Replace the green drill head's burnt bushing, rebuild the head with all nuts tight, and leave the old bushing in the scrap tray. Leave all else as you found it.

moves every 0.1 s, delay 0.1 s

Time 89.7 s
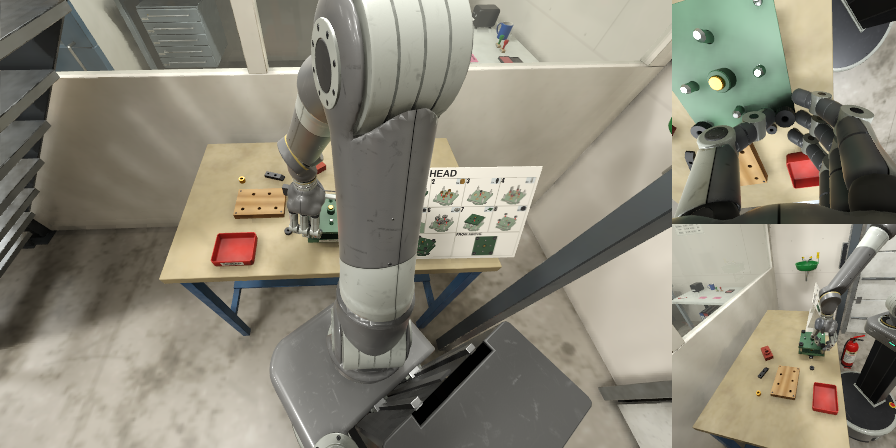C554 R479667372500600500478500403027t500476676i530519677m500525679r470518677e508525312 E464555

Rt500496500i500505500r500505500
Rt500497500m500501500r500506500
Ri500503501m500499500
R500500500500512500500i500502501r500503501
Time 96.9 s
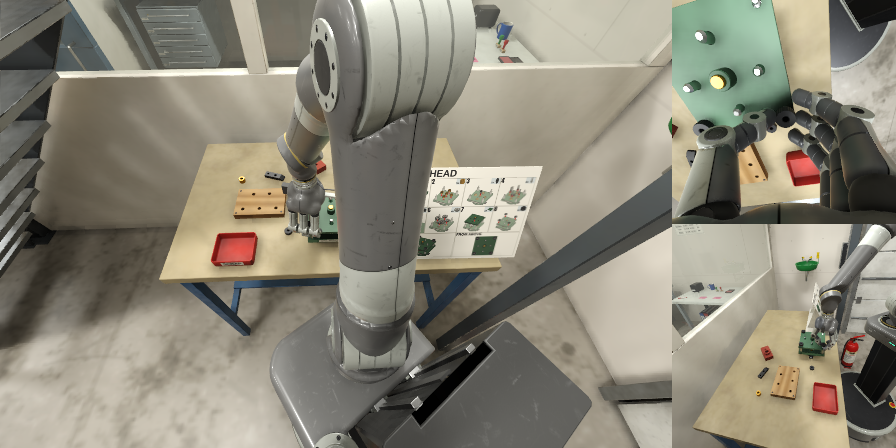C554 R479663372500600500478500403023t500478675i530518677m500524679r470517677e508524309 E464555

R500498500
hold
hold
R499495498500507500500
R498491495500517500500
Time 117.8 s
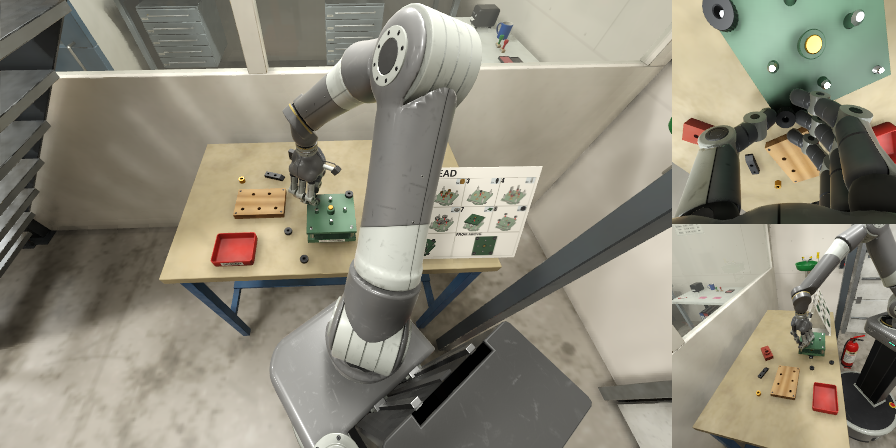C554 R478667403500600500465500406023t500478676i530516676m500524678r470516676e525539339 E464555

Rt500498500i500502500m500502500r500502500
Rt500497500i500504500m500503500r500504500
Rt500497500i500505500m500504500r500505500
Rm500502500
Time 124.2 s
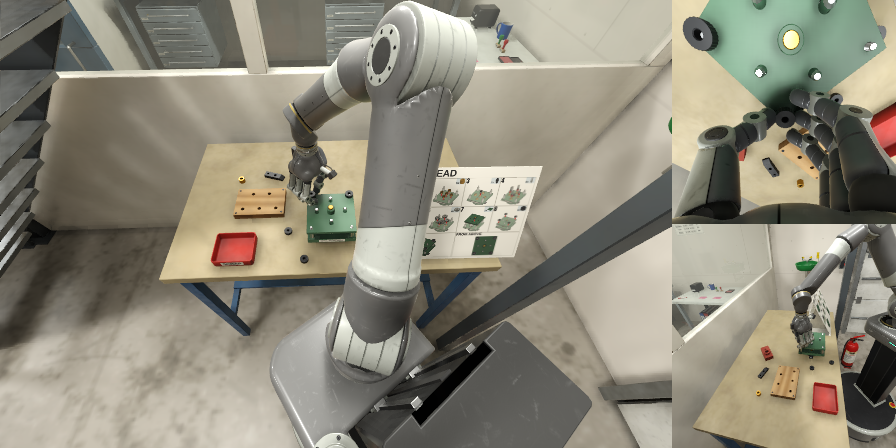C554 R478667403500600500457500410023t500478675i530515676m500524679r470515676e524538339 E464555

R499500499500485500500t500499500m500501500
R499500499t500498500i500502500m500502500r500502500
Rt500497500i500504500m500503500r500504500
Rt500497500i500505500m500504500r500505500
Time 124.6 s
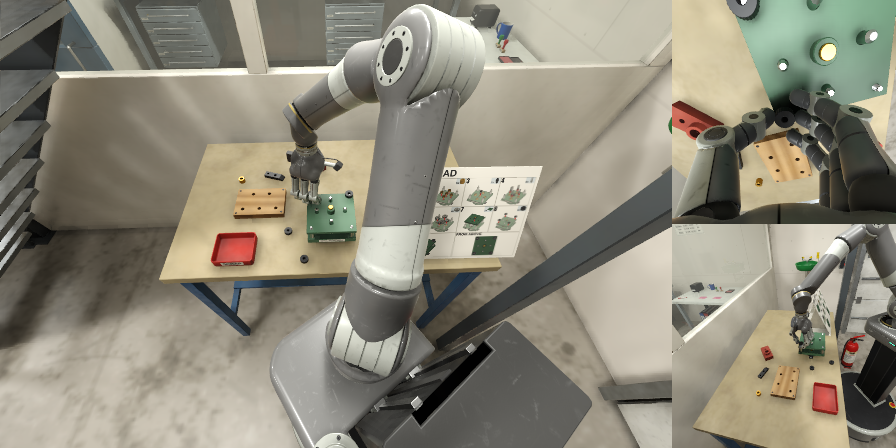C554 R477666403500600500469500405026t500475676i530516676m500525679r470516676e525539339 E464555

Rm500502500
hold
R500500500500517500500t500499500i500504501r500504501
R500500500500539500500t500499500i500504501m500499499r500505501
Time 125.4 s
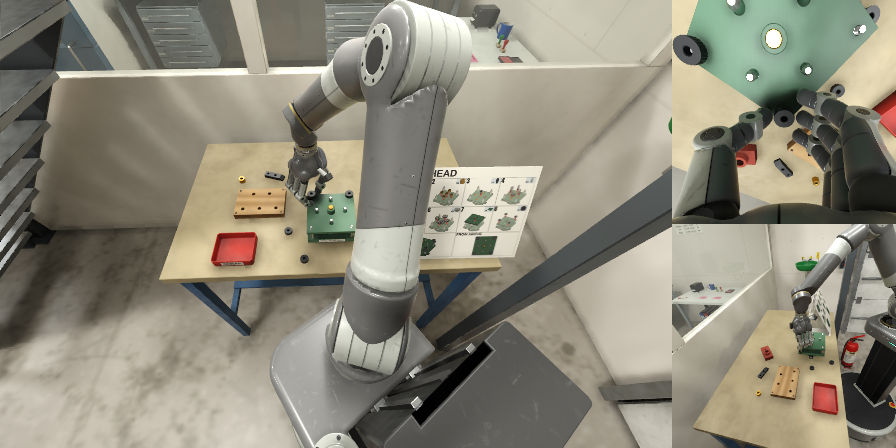C554 R477666403500600500411500455031t500472676i530525677m500527678r470525677e518536337 E464555

R500500500500554500500
R500500500500554500500
R500500500500554500500
R500500500500554500500
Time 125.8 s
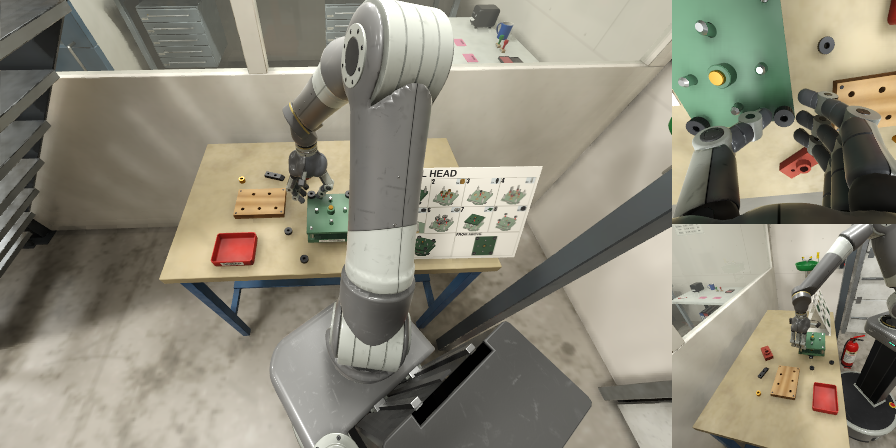C554 R477667403500600500407500536031t500472676i530526678m500527678r470526678e512535335 E464555

R500500500500554500500
R500499499500554500500
R500499499500554500500e491499497
R500500500500554500500
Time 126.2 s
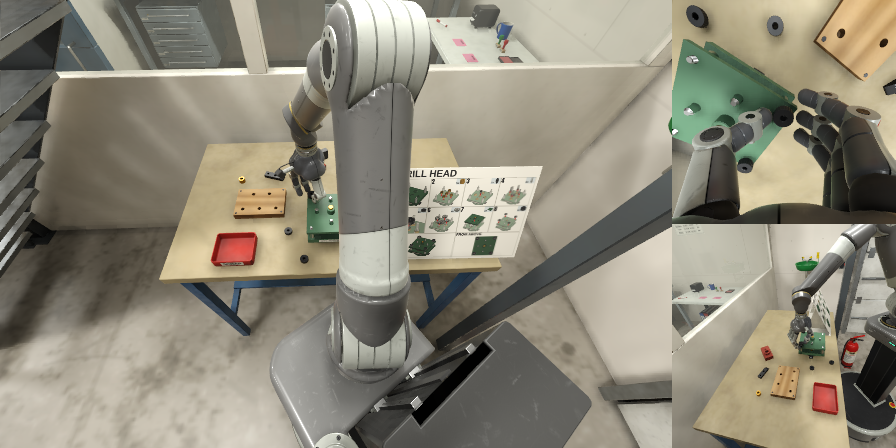C554 R477667403500600500464500593031t500472676i530526678m500527678r470526678e507534333 E464555

R500500500500554500500
R500500500500555500500
R500500500500554500500
R500500500500554500500
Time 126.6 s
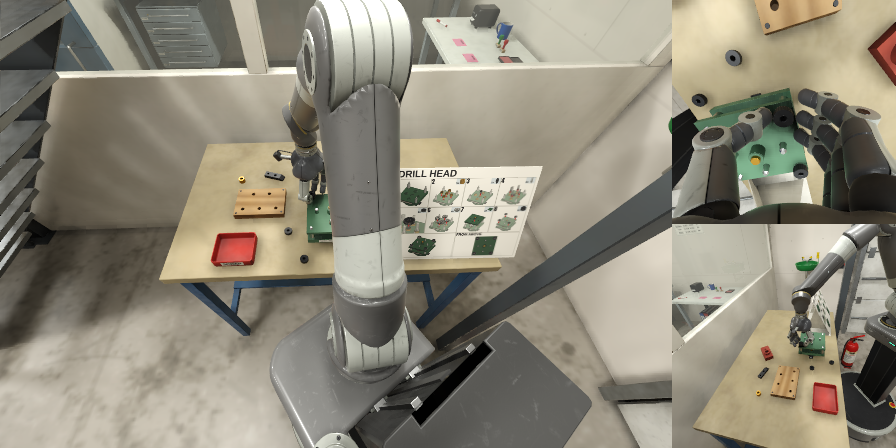C554 R478667403500600500555500584031t500472676i530526678m500527678r470526678e501534331 E464555

R500500500500554500500
R500500500500554500500
R500500500500554500500
R500500500500554500500
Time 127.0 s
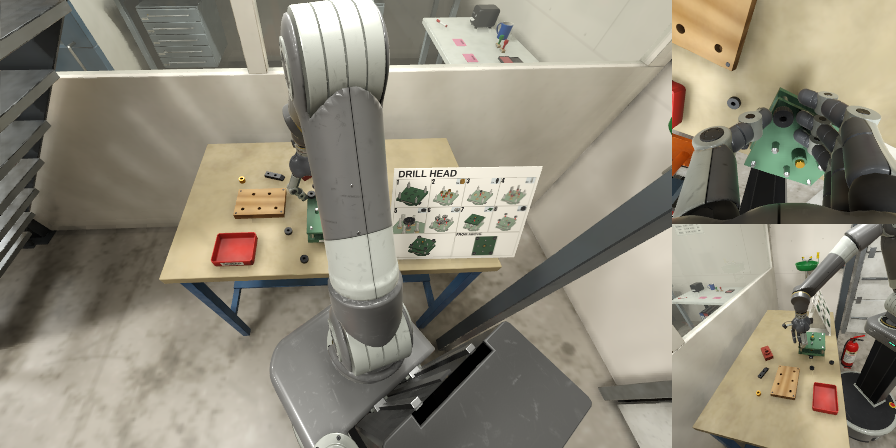C554 R478667403500600500597500526031t500472676i530526678m500527678r470526678e495534330 E464555

R500500500500554500500e490500497
R500500500500554499500
R500500500500554499500
R499500500500554500500t500501500m500499500
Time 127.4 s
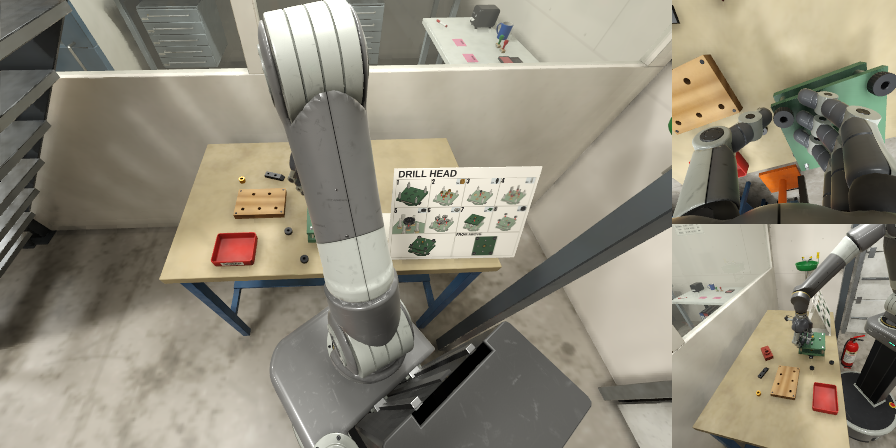C554 R477667403500600500584500445031t500472676i530526678m500527678r470526678e489534328 E464555

R500500499500554500500t500505500i500495500m500495500r500496500
R501500500500554500500
R500500500500540500500t500505500i500495500m500495500r500496500
R499500500500517500500t500501500i500501500m500499500r500501500
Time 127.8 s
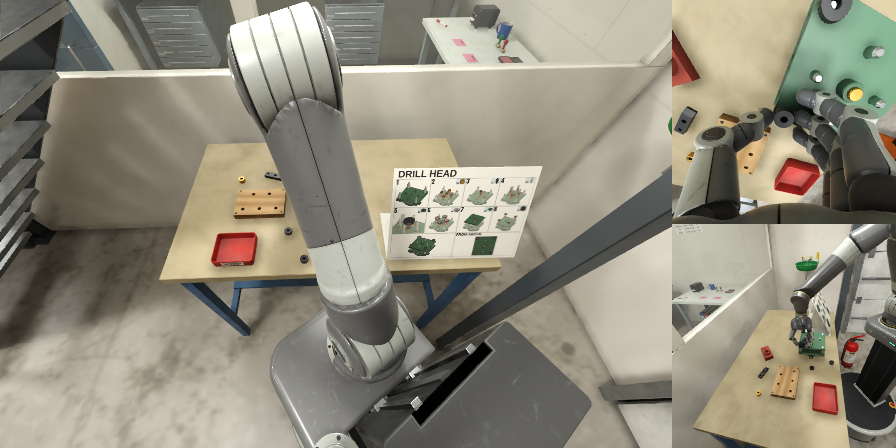C554 R477667403499600500518500402025t500475676i530522678m500524678r470523678e484535327 E464555

R500500500500489499500t500503499i500500499m500498499r500501500e506499501
R501500500500463500500t500506497i500499499m500497498r500499499
R501500500500449500500t500508497i500497499m500496498r500497499
R500499500500445500500
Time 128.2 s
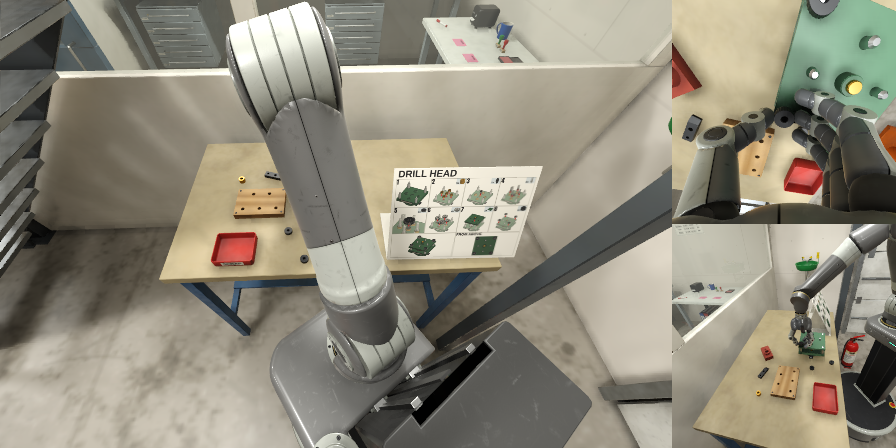C554 R478667403500600500545500411024t500476676i530521677m500524678r470523677e488534328 E464555

R499499499500445500500i500498500m500495499r500498500
R500499499500445500500
R500499498500445500500i500499500
R501499498500445500500
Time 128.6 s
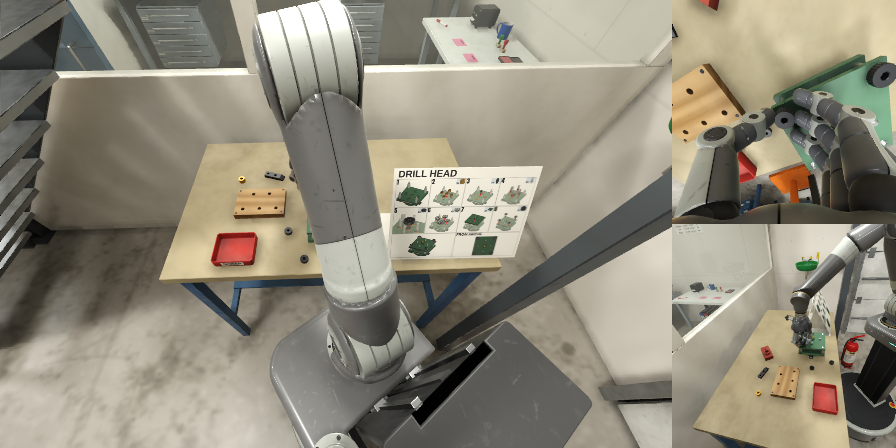C554 R477667403500600500597500475023t500476676i530519677m500523678r470520677e493534329 E464555

R501499499500446500500
R501500499500446500500i500499500r500499500
R502499499499445500500e517500505
R502499499499445500500
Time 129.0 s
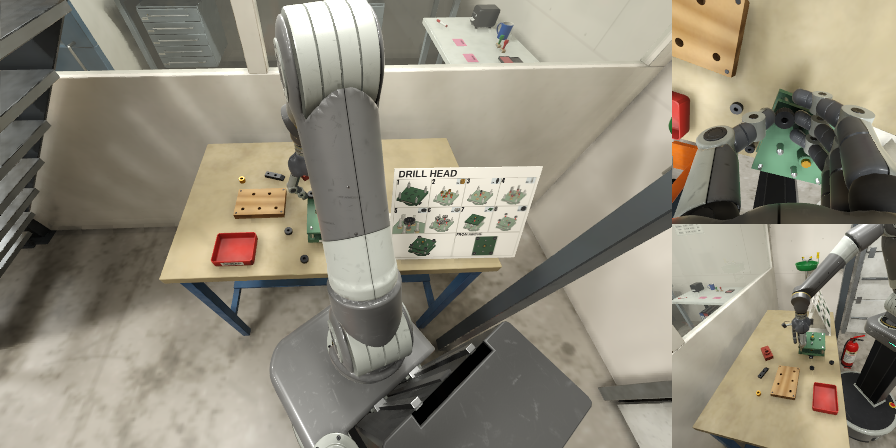C554 R477667403500600501583499555023t500477676i530518677m500523678r470520677e499534331 E464555

R502500500500446501500t500507498
R502500500500448500500
R502499501500448500500
R502500501500448500500
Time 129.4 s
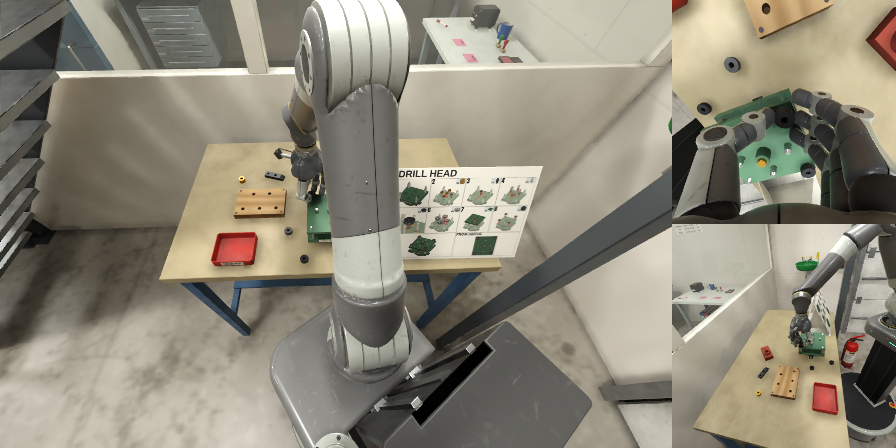C554 R477666403500600500517500599023t500477676i530518677m500523678r470519677e504534332 E464555

R502500501500449500500
R502499501500448500500
R502500502500448500500
R501500502500448500500
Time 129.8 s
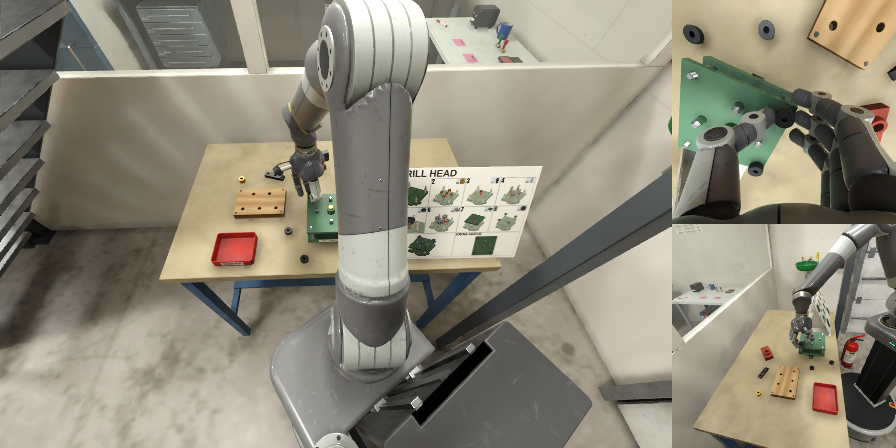C554 R477666403500600500441500581023t500477676i530518677m500523678r470519677e509534334 E464555

R500499501500448500500m500494499e515503506
R500500501500447500500t500507498
R500500501500446500500
R500500501500445500500t500507498i500499500m500493498r500499500
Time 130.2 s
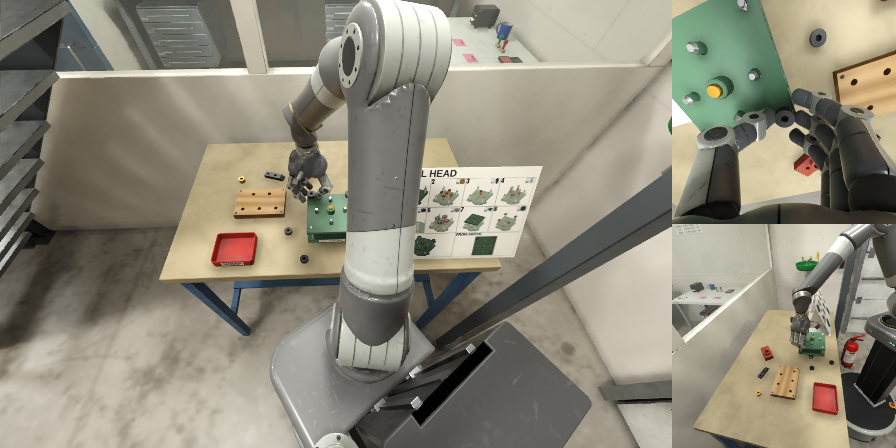C554 R477666403500600500400500503023t500477676i530518677m500524678r470519677e515535336 E464555

R499500501500445500500
R499500501500447500500
R500500500500448500500
R500500500500448500500
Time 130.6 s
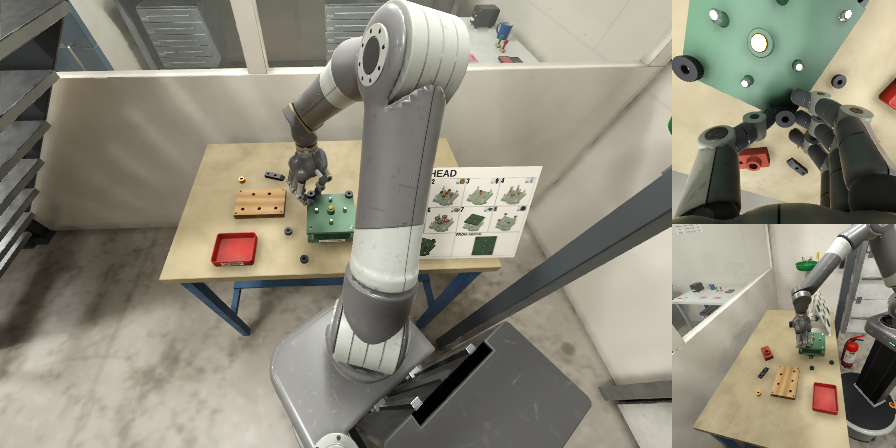C554 R478666403500600500430500428023t500478676i530517677m500524678r470518677e521537338 E464555

R500500500500452500500
R499498500500471500500
R499497500500490500500
R499494499
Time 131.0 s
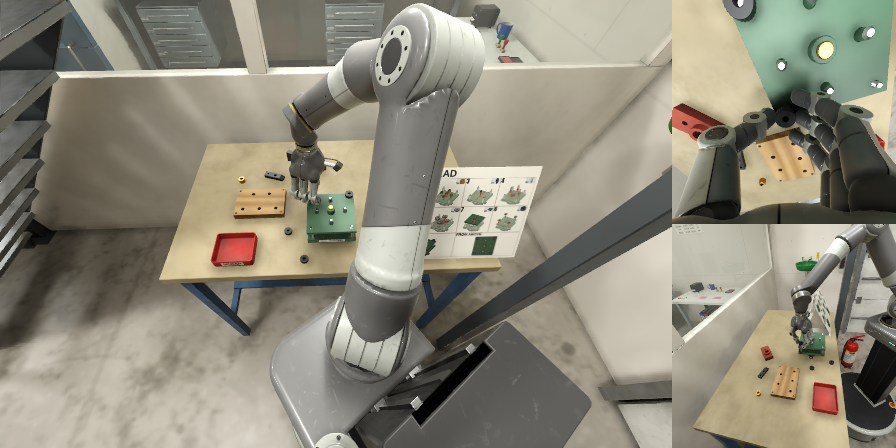C554 R477666403500600500470500405023t500478676i530517677m500524679r470518677e525538339 E464555

R500491499
hold
Rm500491498
R500500501
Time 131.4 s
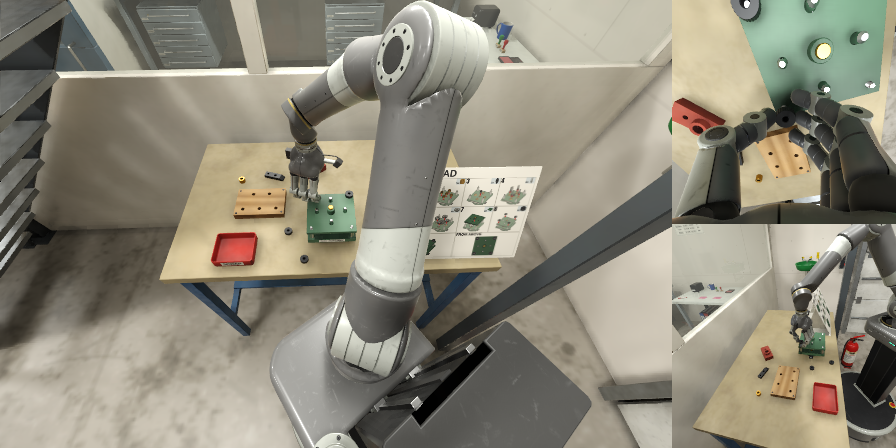C554 R477663403500600500470500405023t500478676i530517677m500524679r470518677e525537337 E464555

hold
hold
hold
R499495501500507500500e500499498
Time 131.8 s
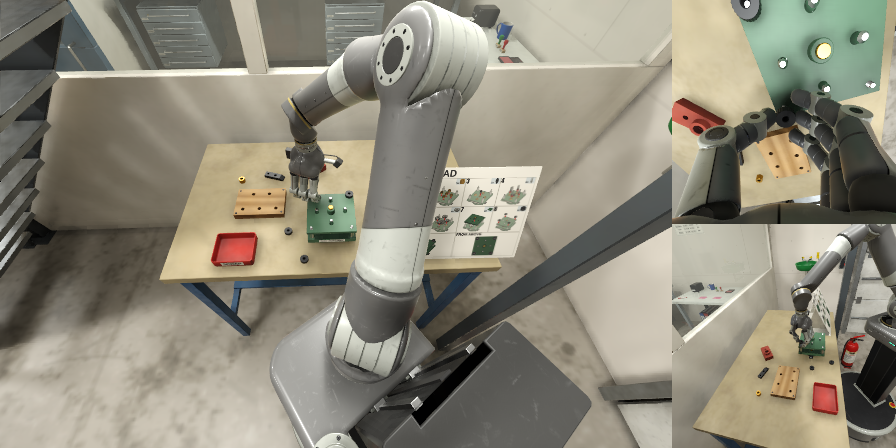C554 R477663403500600500468500405023t500478676i530517677m500524679r470518677e525538337 E464555

R497490502500516500500e497497496
R494491504500530500500e491497497
R492495506500542500500e487498500
R490497508500548500500
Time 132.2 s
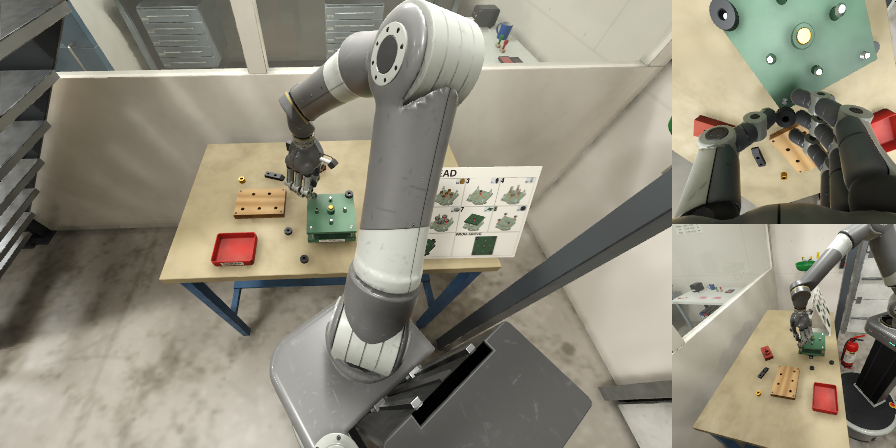C554 R475660405500600500426500433023t500478676i530517677m500524679r470518677e521537336 E464555

R490498508500549500500
R490500507500550500500
R491502507500551500500
R492504506500550501500
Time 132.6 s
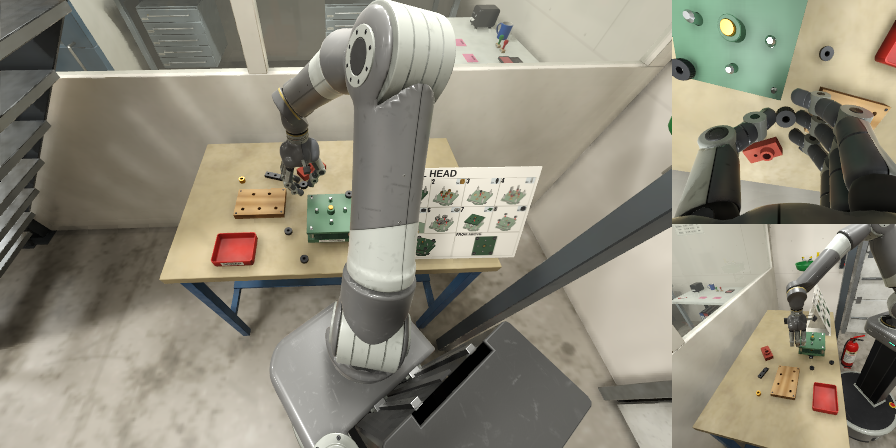C554 R471660408500600500400500495023t500478676i530517677m500524679r470518677e514537338 E464555

R493506505501549501500
R494508504500548500500i500499500m500490497r500499500
R493508505500548500500
R493509505501549500500
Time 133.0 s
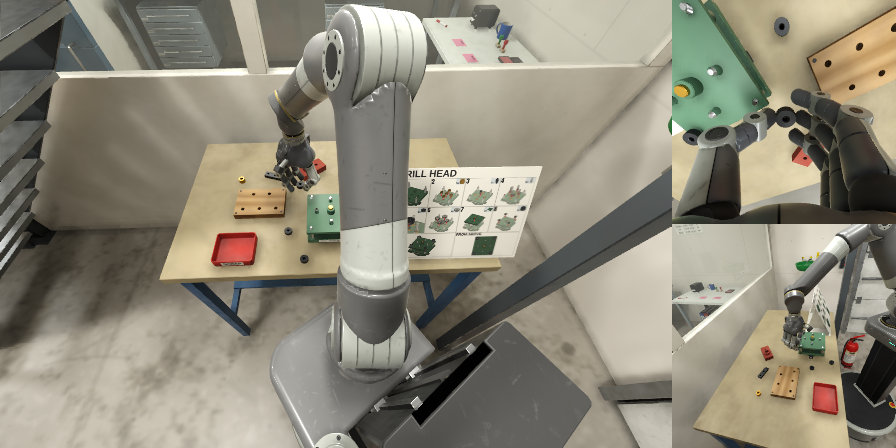C554 R468664411499600500423499564023t500478676i530516677m500524679r470518677e507538339 E464555

R494509504501550500500e487504503
R494509504501550500500
R494510505501551501500
R493511505501549501500
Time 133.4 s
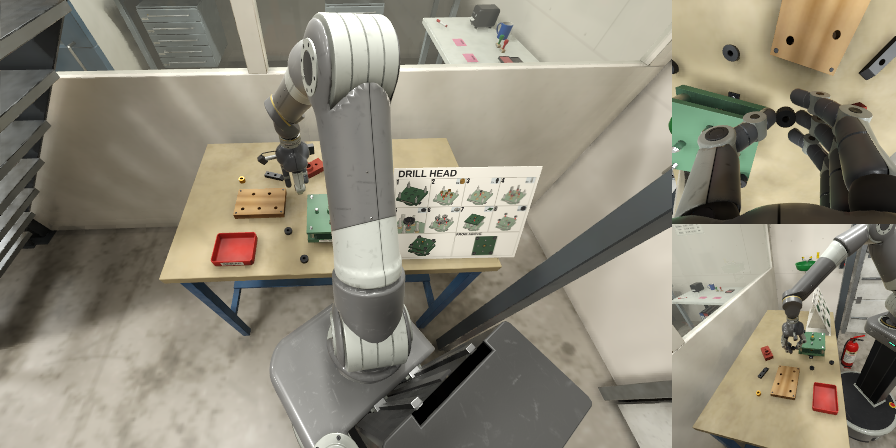C554 R465668413500600501491499600023t500478676i530516677m500524679r470517677e500540340 E464555

R494516504500544500500
R496523503500537500500
R498534502501523500500
R499540501501511500500
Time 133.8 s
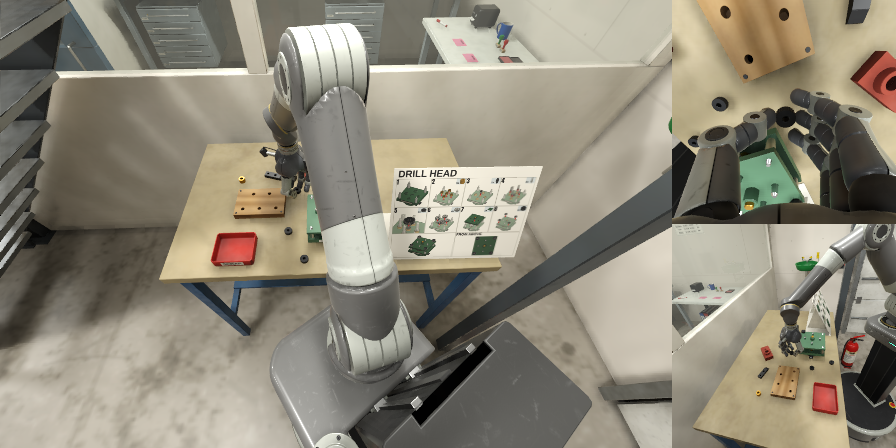C554 R463678414501600501543498590023t500478676i530516677m500524679r470517677e492545345 E464555

R500537500
R500528500
R500517499
R500509499501500500500t500504499m500493498
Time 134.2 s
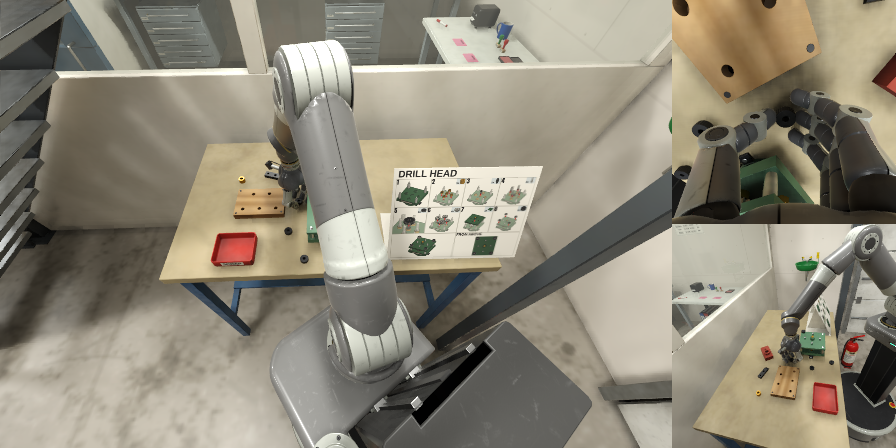C554 R463691414501600501547498589023t500478676i530516677m500524679r470517677e490551350 E464555

Rt500501500m500498500
R500500500500501500500t500499500i500501500m500501500r500501500
Rt500497500i500503500m500502500r500503500
Rt500496500i500504500m500504500r500504500
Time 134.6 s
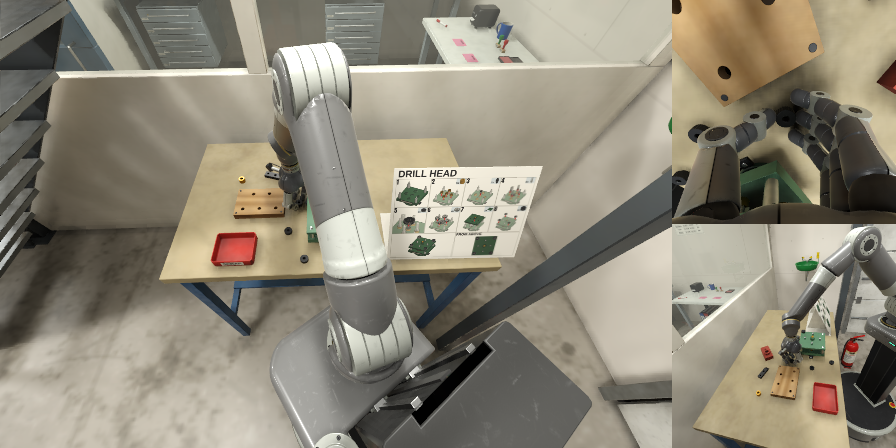C554 R463692414501600502547498588026t500477676i530517677m500526679r470518677e489551351 E464555

Rt500495500i500507500m500504499r500506500
Rt500494500i500507501r500506501
Rt500495500i500506501m500500499
R500498500t500495500i500504501m500498500r500503501
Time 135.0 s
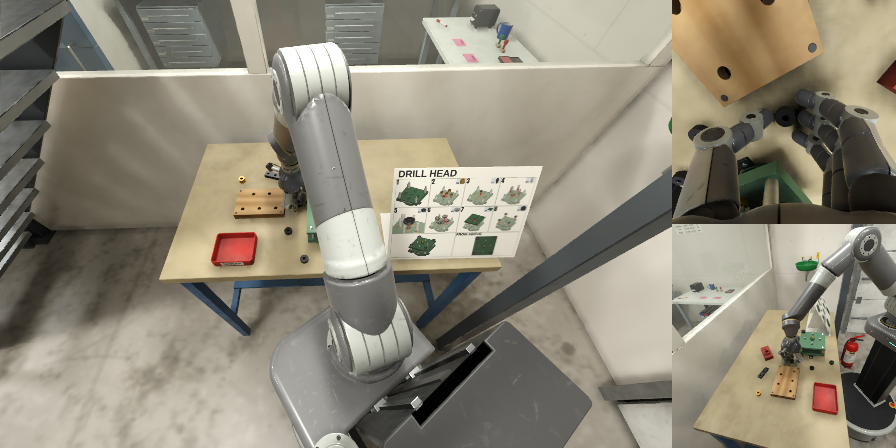C554 R463692414501600502547498588034t500471676i530525678m500529678r470525678e489551351 E464555

R500492500
R500483500t500499500i500501500m500499500
R500471499t500505499i500498500m500498499r500498500
R502461499500501500500t500501500i500500501r500501500
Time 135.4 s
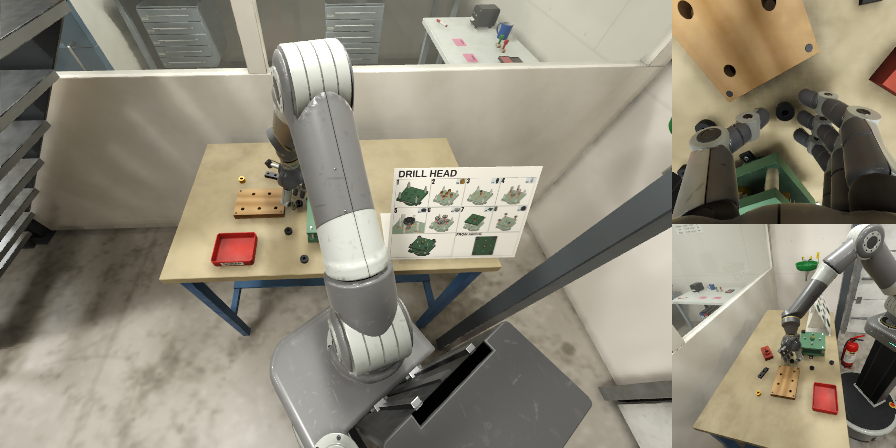C554 R463682414501600502548498588033t500471675i530525678m500527678r470525678e490547347 E464555

R508456498500505500500t500505499i500497499m500496499r500498499
R518458497499512500500t500500501i500501500m500500501r500501500e514480479
R530465494499522500500m500500501e516481479
R541473491499530500500
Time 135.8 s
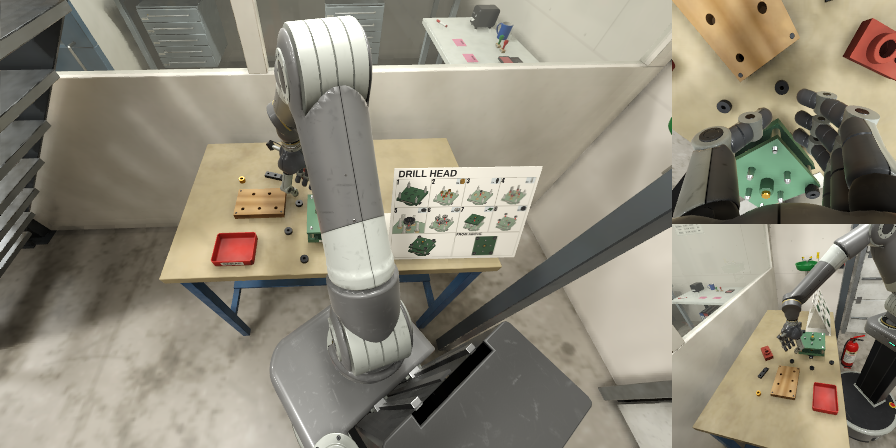C554 R473665412501600502568498573031t500472676i530525678m500526678r470525678e496538337 E464555

R547479489499534501500
R550484489499535501500
R552491489499536500500
R551497489499534500500
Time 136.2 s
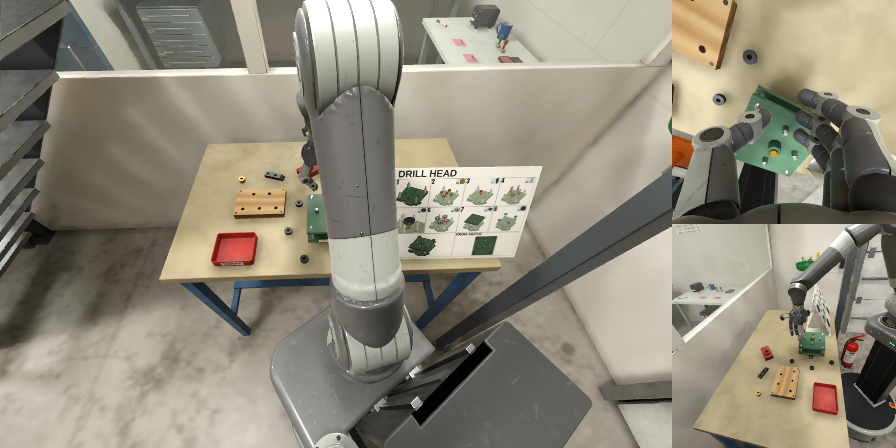C554 R495660407500600501596500527031t500471676i530526678m500526679r470526678e502532328 E464555

R545503490499530500500
R536508492500524500500
R522513496500515500500
R510515498500507500500
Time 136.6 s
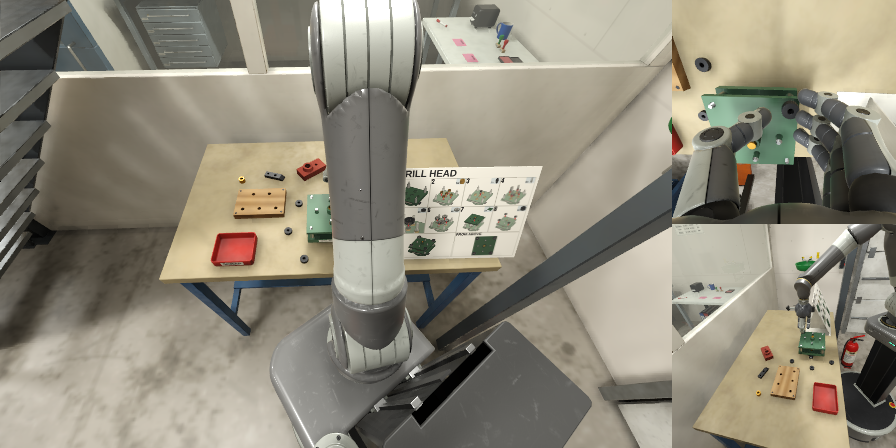C554 R508663405499600501600501498031t500471676i530526678m500526679r470526678e505531328 E464555

R504514499
R501510500
R500504500500500499500
Rt500506499i500495500m500494499r500496500
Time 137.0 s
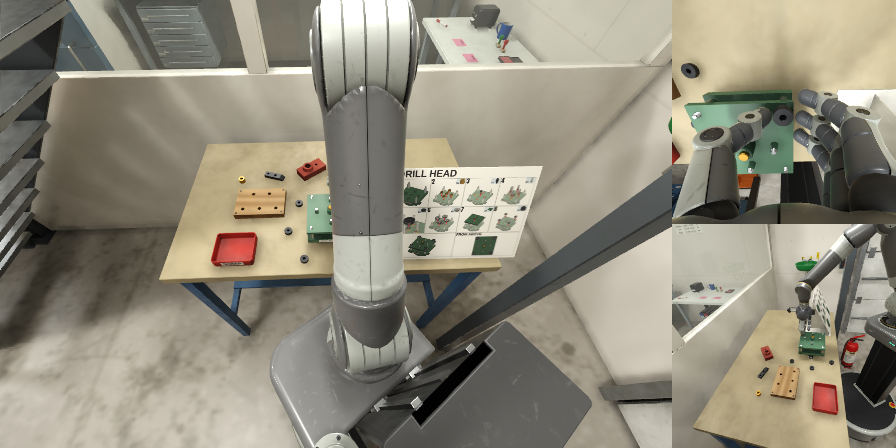C554 R509667404500600500600500495031t500471676i530526678m500526679r470526678e505532330 E464555

hold
R500500500500493500500t500506500i500495500m500494500r500496500
R500500500500472500500t500501500i500499500m500499500r500499500
R500500500500453500500t500508497i500497499m500496498r500498499
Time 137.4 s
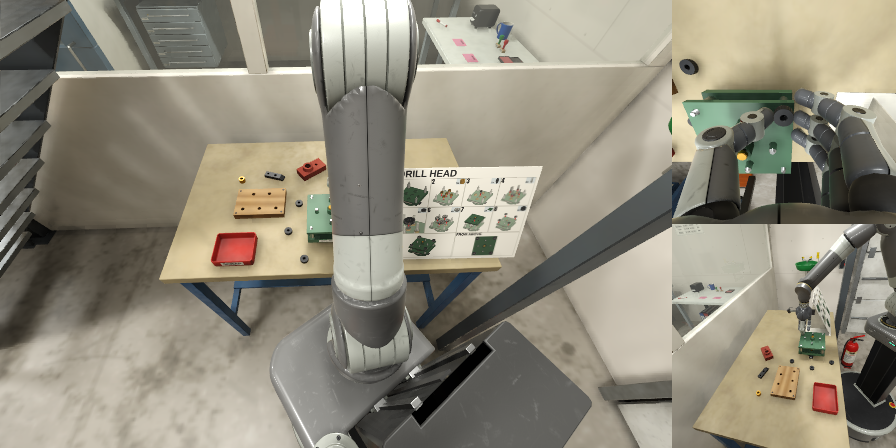C554 R509667404500600500597500524025t500474676i530521678m500523679r470522678e506532330 E464555

R500500500500447500500t500515494i500494498m500492497r500494498
R500500500500446500500t500519492i500492497m500489496r500492497
R501500500500447500500t500517493
R501499501500448500500t500517494i500495499m500486496r500495499e515500501
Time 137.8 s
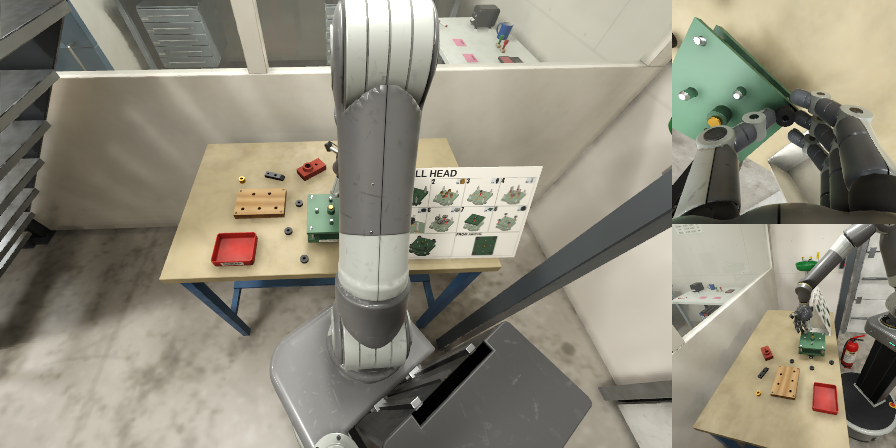C554 R509667404500600500557500582022t500478675i530514675m500524678r470515675e511532330 E464555

R501499501500448500500t500516494
R501499502500448500500m500485496
R500499502500449500500t500515495
R500500502499448500500t500512496i500501500m500486496r500501500
